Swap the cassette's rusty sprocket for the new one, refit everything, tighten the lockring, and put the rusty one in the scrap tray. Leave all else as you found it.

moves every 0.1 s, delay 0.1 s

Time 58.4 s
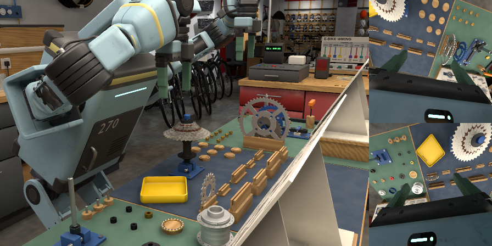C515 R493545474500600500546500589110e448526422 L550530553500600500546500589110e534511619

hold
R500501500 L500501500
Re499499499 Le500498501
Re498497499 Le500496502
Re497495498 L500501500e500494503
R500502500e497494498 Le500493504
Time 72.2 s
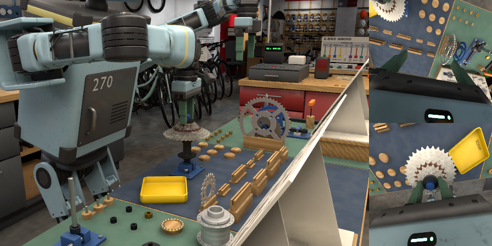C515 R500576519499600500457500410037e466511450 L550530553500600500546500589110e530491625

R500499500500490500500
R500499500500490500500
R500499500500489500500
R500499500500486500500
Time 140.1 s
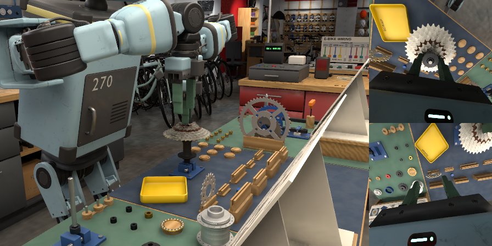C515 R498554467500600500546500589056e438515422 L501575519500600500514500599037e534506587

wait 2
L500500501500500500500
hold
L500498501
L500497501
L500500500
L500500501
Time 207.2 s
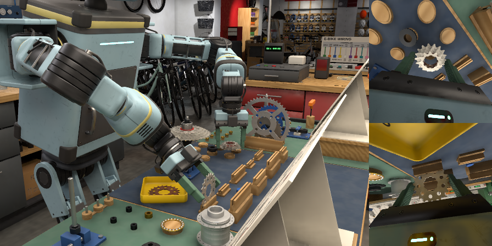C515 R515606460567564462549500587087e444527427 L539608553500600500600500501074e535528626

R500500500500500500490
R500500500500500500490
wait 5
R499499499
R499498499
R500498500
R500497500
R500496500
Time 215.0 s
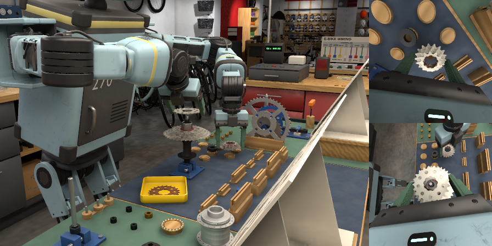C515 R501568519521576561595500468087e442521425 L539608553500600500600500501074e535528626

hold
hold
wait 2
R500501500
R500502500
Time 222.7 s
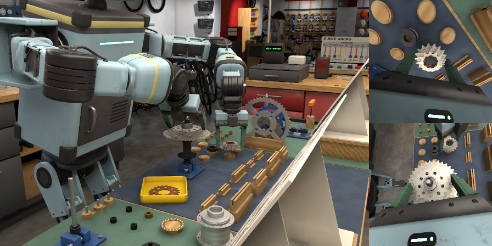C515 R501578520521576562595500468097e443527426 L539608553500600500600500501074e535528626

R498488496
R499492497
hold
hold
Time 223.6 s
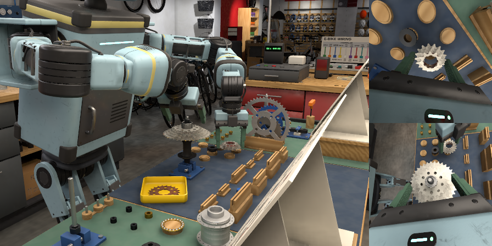C515 R500573518520576561595499469097e441524424 L539608553500600500600500501074e535528626

R497493494497494499500 L500498500
R497491493497493499500 L501497500
R497491493496492498494 L501496499
R497491492495492498500 L500494499
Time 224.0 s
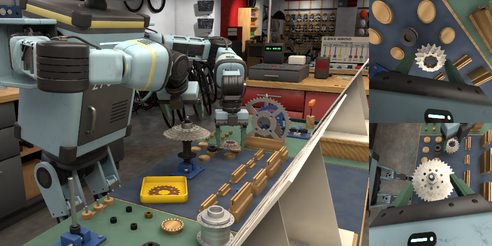C515 R499570515516579559598496479087e441522424 L540607553500600500600500501074e535528626

R497490490495491498496 L500493500
R497489489495489498500 L500492501
R496489488494489498495 L499491500
R497490486493488498500 L499490500
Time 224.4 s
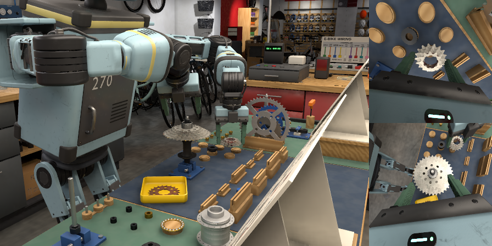C515 R497565510509584554600491497078e440518423 L540603553500600500600500501074e535526627

R498491484493487497495 L499489501
R499491482493487497500 L499488500
R501490480493487497495 L499487499
R503490479493486497500e501488502 L499486499
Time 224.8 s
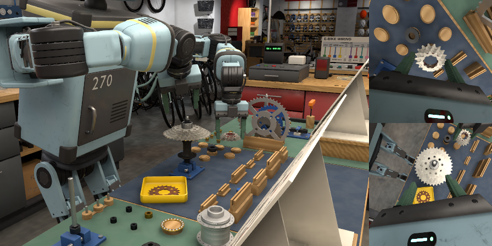C515 R497561503504588547598488515068e440516423 L539599553500600500600500501074e534525628

R504491479492486498495 L499485499
R506492479492485497500 L498484499
R507494479492485497495 L497484498
R508494479492486497500 L498483497
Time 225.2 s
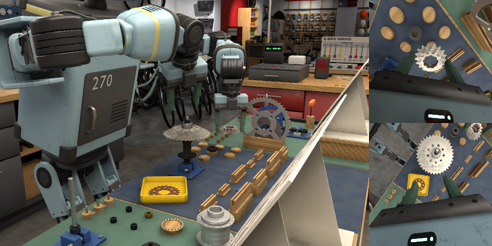C515 R499557492498594535590487541058e441511425 L538591552500600500600500501074e534521628

R509493480493486497495 L498483496
R509494482493486497500 L495483495e501489496
R510495484492487497495 L493481494
R511497484492487497500 L492480493
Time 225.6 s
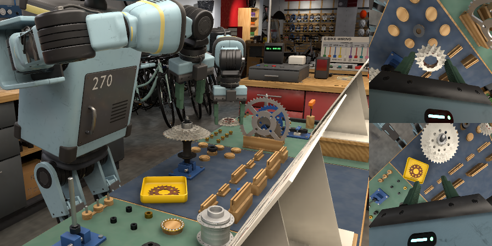C515 R503554485496597525580488558048e442509426 L537585551500600500600500501074e535518627

R512498485493487497496 L492481492
R512498485494488497500 L491483491
R512498486494489497497 L491484490
R512498488494489498500 L489487491
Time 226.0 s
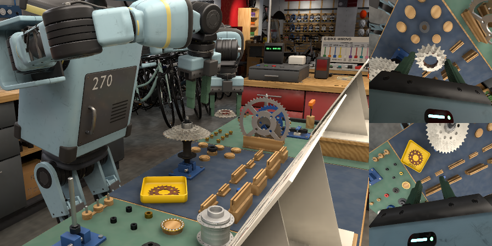C515 R508553478497599513566492575041e446507429 L532576546500600500600500501074e535514623

R511498489494490498497 L488490491
R511498490495491498500 L487491489
R510498490496492498500 L486491488
R509499491496493498500 L485492487
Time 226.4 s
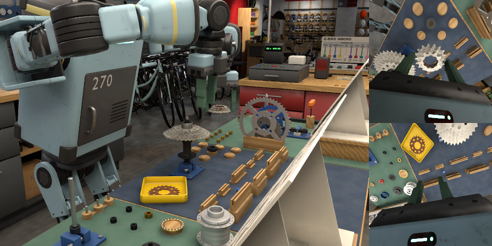C515 R513552474498600506555496583038e448506431 L527572543500600500600500501074e536512620

R508499493496494498497 L485493486e501492484
R506500495497495499507 L484494486
R505500496498497499500 L483494487
R503500498499498499500 L483496487
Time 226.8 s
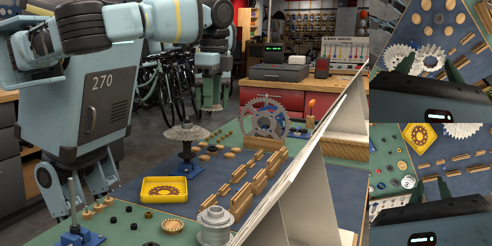C515 R516552470499600501548499588035e449505432 L520569537500600500600500501074e536509613

R501499499 L484496486
L486498487
L488500488
L489500489
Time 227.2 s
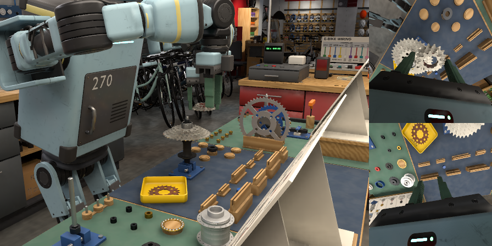C515 R516552470500600500546500589035e449505432 L514568531500600500600500501074e536508605

L489499489
L490499490
L490500490
L490500491
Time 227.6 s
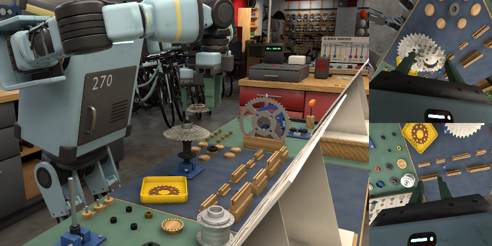C515 R516552470500600500546500589035e449505432 L509568526500600500600500501074e536508599

L490499491
L490499492e498496489
L492500493
L493500493
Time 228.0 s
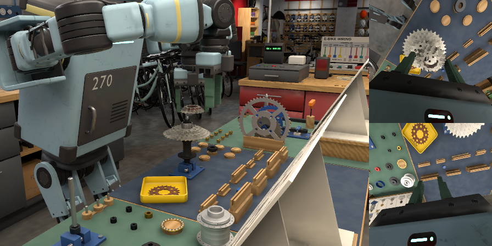C515 R516552470500600500546500589035e449505432 L505568522500600500600500501074e535508593

L494501493
L495500494
L496500495
L497499496
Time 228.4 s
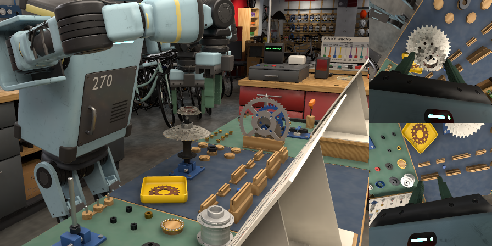C515 R516552470500600500546500589035e449505432 L502568519500600500600500501074e534507589

L498499497
L498499498
hold
L499500499
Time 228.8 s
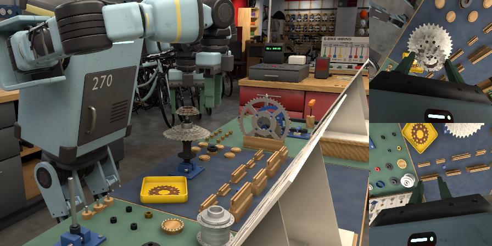C515 R516552470500600500546500589035e449505432 L501568518500600500600500501074e534507588

hold
L500500500
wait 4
L500501501
L500502501
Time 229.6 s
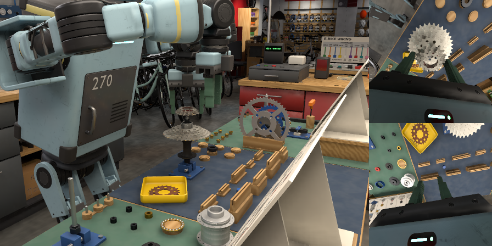C515 R516552470500600500546500589035e449505432 L501568518500600500600500501074e534507588

L500503500
L500504500
L500504500
L500504500
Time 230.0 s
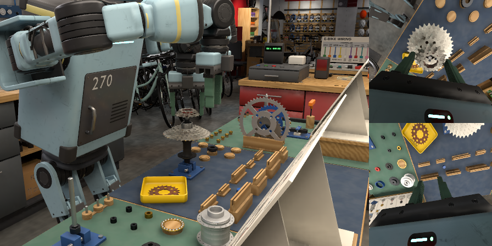C515 R516552470500600500546500589035e449505432 L501570518500600500600500501074e534508588

L500504500
L499504500
L499504500
L499504499
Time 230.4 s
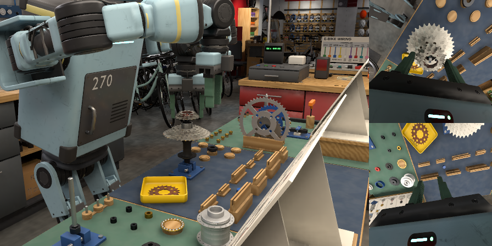C515 R516552470500600500546500589035e449505432 L501572518500600500600500501074e534509587

L499505500
L500504501
L501503501
L500502500
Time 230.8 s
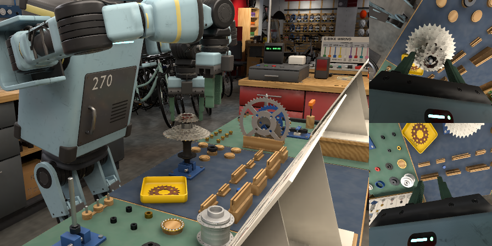C515 R516552470500600500546500589035e449505432 L501574519500600500600500501074e535511587

L500502500
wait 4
L500500500
hold
hold
L500500501
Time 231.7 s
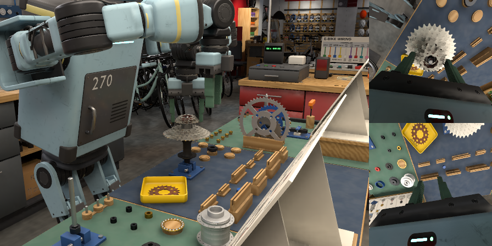C515 R516552470500600500546500589035e449505432 L501575519500600500600500501074e535511587

L500501501
hold
L499501500
hold
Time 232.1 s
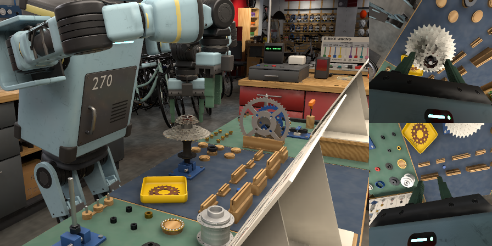C515 R516552470500600500546500589035e449505432 L501575519500600500600500501074e535511587

hold
L500500500
hold
L500501499
L500502499
hold
